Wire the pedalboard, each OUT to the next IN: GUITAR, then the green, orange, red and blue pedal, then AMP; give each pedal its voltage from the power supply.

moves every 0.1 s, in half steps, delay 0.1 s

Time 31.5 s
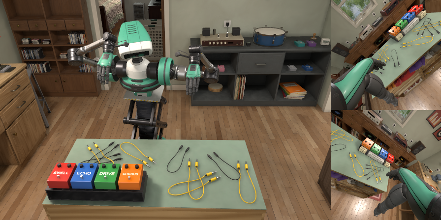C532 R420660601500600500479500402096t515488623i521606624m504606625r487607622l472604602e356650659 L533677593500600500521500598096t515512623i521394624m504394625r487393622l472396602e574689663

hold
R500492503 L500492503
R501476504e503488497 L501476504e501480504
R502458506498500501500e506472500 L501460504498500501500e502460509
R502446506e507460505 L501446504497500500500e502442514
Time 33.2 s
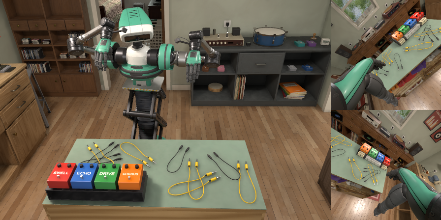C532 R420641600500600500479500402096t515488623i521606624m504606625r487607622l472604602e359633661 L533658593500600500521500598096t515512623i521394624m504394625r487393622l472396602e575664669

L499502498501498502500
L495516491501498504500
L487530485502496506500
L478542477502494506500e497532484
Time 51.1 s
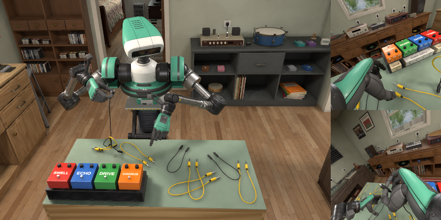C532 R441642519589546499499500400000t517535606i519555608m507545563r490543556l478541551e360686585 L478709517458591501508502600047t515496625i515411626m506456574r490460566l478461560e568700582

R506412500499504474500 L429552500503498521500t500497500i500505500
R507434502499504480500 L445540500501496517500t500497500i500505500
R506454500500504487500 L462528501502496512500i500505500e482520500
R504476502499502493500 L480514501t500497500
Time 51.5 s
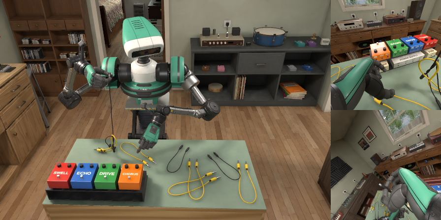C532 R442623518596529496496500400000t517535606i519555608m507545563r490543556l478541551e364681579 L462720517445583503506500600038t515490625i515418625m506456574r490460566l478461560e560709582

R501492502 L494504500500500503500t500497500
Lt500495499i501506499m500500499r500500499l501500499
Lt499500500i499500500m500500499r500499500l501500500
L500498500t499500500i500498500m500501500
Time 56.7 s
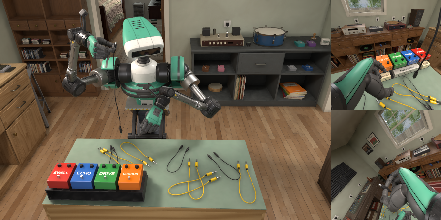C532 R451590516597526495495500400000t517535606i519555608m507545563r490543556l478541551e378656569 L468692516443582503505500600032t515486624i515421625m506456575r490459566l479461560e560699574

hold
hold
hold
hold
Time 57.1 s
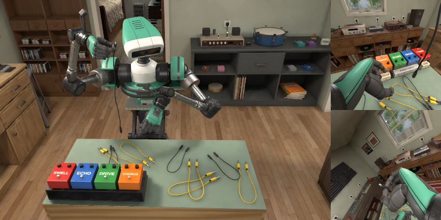C532 R451590516597526495495500400000t517535606i519555608m507545563r490543556l478541551e378656569 L468692516443582503505500600032t515486624i515421625m506456575r490459566l479461560e560699574

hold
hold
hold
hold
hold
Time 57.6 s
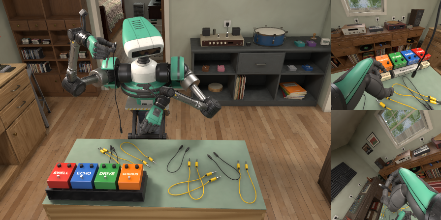C532 R451590516597526495495500400000t517535606i519555608m507545563r490543556l478541551e378656569 L468692516443582503505500600032t515486624i515421625m506456575r490459566l479461560e560699574

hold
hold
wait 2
L481502503502500499500t500499500i500501500
L461504507t500492499i501508499m500500498r500500499l500500499
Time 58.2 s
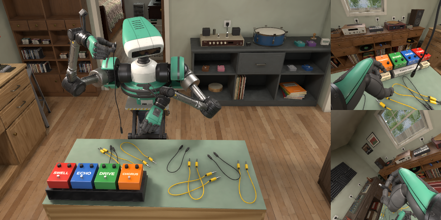C532 R451590516597526495495500400000t517535606i519555608m507545563r490543556l478541551e378656569 L467692516443582503505500600032t515486624i515421625m506456575r490459566l479461560e559699573

L437506512504500499500t500498500i500502500m500500499r500501500e457496471
L424506512506500498500t500496500i500504500
L427502510m500500501
L439500505t501486498i501514498m500500499r500499498l500500499
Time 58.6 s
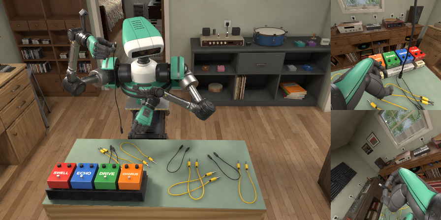C532 R451590516597526495495500400000t517535606i519555608m507545563r490543556l478541551e378656569 L454693518444582506506496600025t515481624i515425625m506456574r490460566l479461559e552698568

L456500503t500499500i500501500m500500501r500499500l500500501
L470500502t500495500i500505500m500500501l500500501
Lt499504501i499496501m500500501r500500501
L496500501
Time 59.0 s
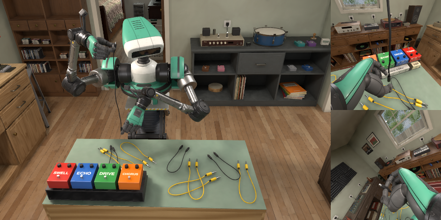C532 R451590516597526495495500400000t517535606i519555608m507545563r490543556l478541551e378656569 L445693518444583506505497600016t515475624i515431625m506457574r490459566l479461560e543698565

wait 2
Lt500499500
Lt500495499i500505499m500500499r500500499l500500499
L500498500t500498500i500502500m500499500r499500500l501500500
Lt500496499i500504499m500499500l501500500
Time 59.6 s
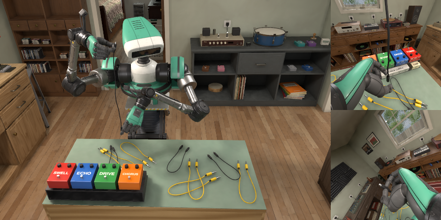C532 R451590516597526495495500400000t517535606i519555608m507545563r490543556l478541551e378656569 L445693518444582506505497600017t515476624i515430625m506457574r490459566l479461560e543698565

Lt502482495i503517495m500500498r500500498l500500498
Lt500500501i500501500m500501500r501500500l499500500
Lt501491498i501509498m500501499r500500499l500500499
Lt501489497i501511497m500500497r500500497l501500497
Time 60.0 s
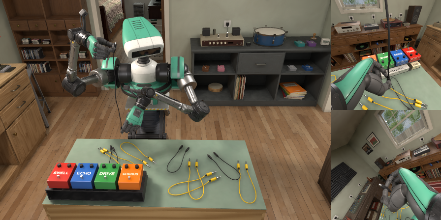C532 R451590516597526495495500400000t517535606i519555608m507545563r490543556l478541551e378656569 L445693518444582506505497600005t516468623i516439624m506457573r490460565l478461559e543698564

Lt501490497i501509498m500500497l501499497
Lt500494499i500505499m500500497r500500497
Lt500499500i500501500m500500497r500500497l501499498
Li500501500m500500497l500500498
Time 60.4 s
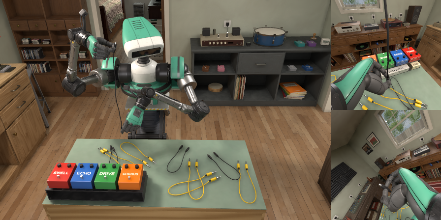C532 R451590516597526495495500400000t517535606i519555608m507545563r490543556l478541551e378656569 L445693518444582506505497600000t516464622i516442623m506457570r490460562l479460556e543698564

Lt500500501i500500501m500500497r500500497l500500498
Lt500501501i500499501m500499498r500499498l500499499
Lm500499500r500499500
Lm500500502r500499502l500500502
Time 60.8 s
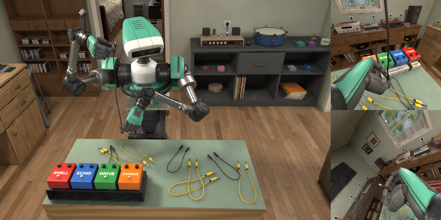C532 R451590516597526495495500400000t517535606i519555608m507545563r490543556l478541551e378656569 L445693518444582506505497600002t516466624i516441625m507456566r490459559l479460553e543698564

Lt500498500i500501500m500501503r500500503
Lt500494498i500506498
Lt501489496i502511496m500500499r499500499l500500499
Lt501488496i502511496m500500497r499500497l500499498
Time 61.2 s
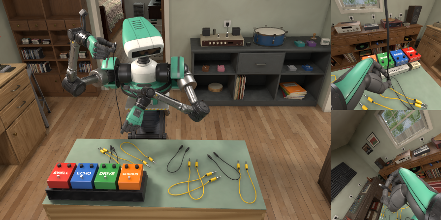C532 R451590516597526495495500400000t517535606i519555608m507545563r490543556l478541551e378656569 L445693518444582506505497600000t516464623i516442624m507457569r490459561l478460555e543698564

hold
Lm500500497r500499497l500499498
hold
Lm500499498r500499498l500500498
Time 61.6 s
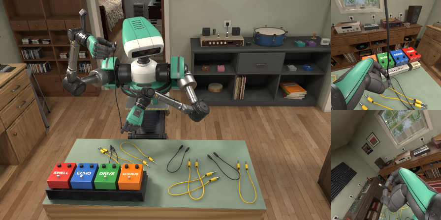C532 R451590516597526495495500400000t517535606i519555608m507545563r490543556l478541551e378656569 L445693518444582506505497600000t516463623i516442624m507456565r490458558l478458553e543698564

hold
hold
R490520501500500503500e482510507
R482544500500500506500 L500498500
R470570499501500507500 L500494500499504496500
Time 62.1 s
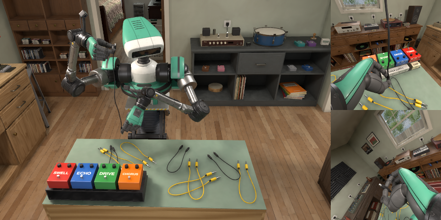C532 R449595516596528495495500400000t517535606i519555608m507545563r490543556l478541551e375659571 L445693518444582506505497600000t516463623i516442624m507456564r490458556l478459551e543698564

R463586500499500508500 L507488499499508490500
R462604501501500510500 L519478497496518480500
R467610502502498512500 L529466497495528470500
R477596501501498510500 L539458496492536462500
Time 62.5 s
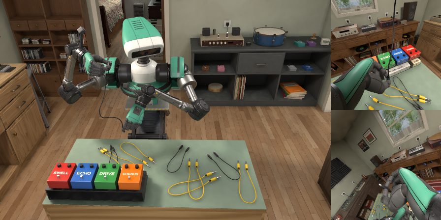C532 R442613516594533494494500400000t517535606i519555608m507545563r490543556l478541551e368670574 L448690518454588509515497599000t516463623i516442624m507456564r490458556l478459551e542694563

R486576499501498507500 L541452496488540458500
R494560500501500507500 L544450497484542456500
R497552500 L544452499481542459500
R498548501501500504500 L545454501478542461500
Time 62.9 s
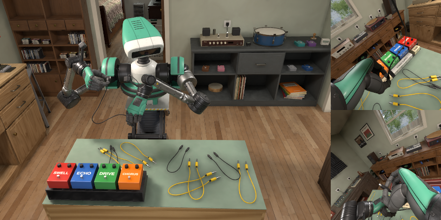C532 R439631516592538495494500400000t517535606i519555608m507545563r490543556l478541551e362682581 L460679517489599508546498589000t516463623i516442624m507456564r490458556l478459551e543679559

R498546501501498504500 L547456502475540461500
R498544501500498506500 L547456502472540464500
R498544501500500506500 L546456505470542465500
R499546498501500504500 L548456507467542468500
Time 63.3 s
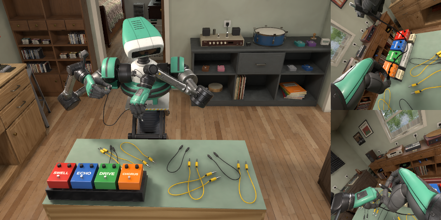C532 R439640516591541495495500400000t517535606i519555608m507545563r490543556l478541551e360686584 L469671517513599490567499574000t516463623i516442624m507456564r490458556l478459551e545672559

R499548498501500504500 L548456507465542472500e544476518
R497548500 L548458504462542474500
R497546503500500503500 L549458505462540477500
R497546503501500504500 L551458504460540481500
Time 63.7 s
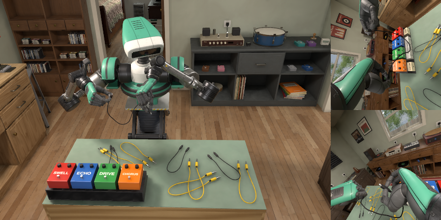C532 R438650516590543495495500400000t517535606i519555608m507545563r490543556l478541551e358691588 L480662516525587458586499551000t516463623i516442624m507456564r490458556l478459551e554667562

R497544500500500506500 L549460503459540482500
R497542500e488510523 L548464504460538487500
R498538501501500504500 L544468502464534491500
R500530503 L535474501472528495500
